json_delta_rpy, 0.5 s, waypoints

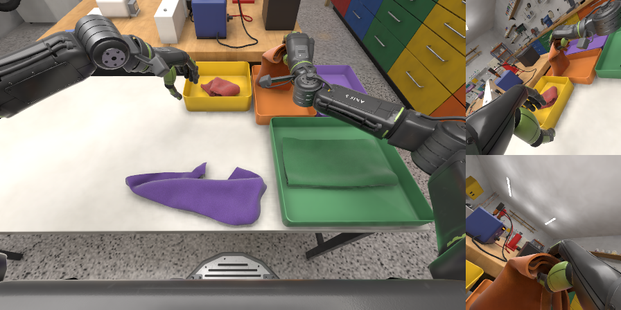R 726 -170 179, 84 0 -55, 55 0 84, 9, tips 16 38 123, 21 62 125, 4 61 125, -13 57 122, -27 58 109. L 557 127 170, 17 -12 -98, -81 55 -21, 50, tips 15 -14 124, 21 -79 125, 4 -80 125, -13 -80 122, -28 -82 109. Base. Head 0 55. Camera 95 0 507, 57 0 -82, 0 -100 0

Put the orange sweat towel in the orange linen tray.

{"right": {"position": {"x": -59.3, "y": -3.7, "z": -68.1}, "rotation": {"roll": -0.2, "pitch": 15.2, "yaw": 0.4}, "grip": 0.00, "thumb": {"thumb_x": 0.0, "thumb_y": 8.4, "thumb_z": -3.0}, "index": {"index_x": -0.6, "index_y": -6.3, "index_z": -2.2}, "middle": {"middle_x": 0.2, "middle_y": -2.5, "middle_z": -1.0}, "ring": {"ring_x": 0.1, "ring_y": -0.2, "ring_z": -0.3}, "little": {"little_x": 0.1, "little_y": 0.6, "little_z": 0.0}}, "left": {"position": {"x": 0.0, "y": -0.1, "z": -0.1}, "thumb": {"thumb_x": 0.1, "thumb_y": -0.6, "thumb_z": 0.0}, "index": {"index_x": 0.1, "index_y": 0.3, "index_z": 0.0}, "ring": {"ring_x": 0.0, "ring_y": -0.3, "ring_z": 0.0}, "little": {"little_x": 0.0, "little_y": -0.2, "little_z": 0.0}}}
